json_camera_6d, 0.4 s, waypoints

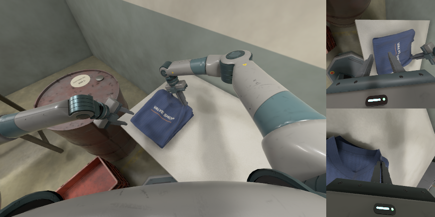R 143 -33 816, 47 71 53, 74 2 -67, 5. L -189 52 656, 34 22 91, 55 -84 0, 56. Base. Head -5 55. Camera 1559, 0 -57 -82
{"right": {"position": [0.143, -0.033, 0.816], "rotation": [0.487, -0.703, 0.517, 0.738, 0.015, -0.675], "gripper": 0.005}, "left": {"position": [-0.189, 0.052, 0.656], "rotation": [-0.764, -0.500, 0.409, 0.546, -0.838, -0.004], "gripper": 0.056}, "base": [0.000, 0.000, 0.000], "head": [-0.089, 0.960]}

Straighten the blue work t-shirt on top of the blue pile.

{"right": {"position": [0.149, -0.031, 0.810], "rotation": [0.506, -0.719, 0.476, 0.786, 0.156, -0.599], "gripper": 0.007}, "left": {"position": [-0.189, 0.052, 0.656], "rotation": [-0.764, -0.500, 0.409, 0.547, -0.837, -0.003], "gripper": 0.056}, "base": [0.000, 0.000, 0.000], "head": [-0.091, 0.959]}
